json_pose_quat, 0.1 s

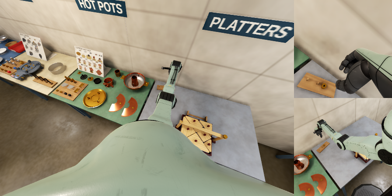R 834 -250 1039, 0 0 -100, 95 -31 0, 34, tips 20 29 149, 31 83 150, 8 83 150, -13 48 79. Base. Camera 99 -1 1772, 54 -1 -84, -1 -100 0
{"arm": {"position": [0.834, -0.250, 1.039], "rotation": [0.001, 0.810, 0.586, 0.000], "gripper": 0.034, "thumb": [0.020, 0.029, 0.149], "index": [0.031, 0.083, 0.150], "middle": [0.008, 0.083, 0.150], "ring": [-0.013, 0.048, 0.079]}, "base": [0.000, 0.000, 0.000]}

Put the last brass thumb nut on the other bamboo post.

{"arm": {"position": [0.834, -0.249, 1.027], "rotation": [0.000, 0.810, 0.586, -0.001], "thumb": [0.020, 0.030, 0.149], "index": [0.030, 0.083, 0.150]}}
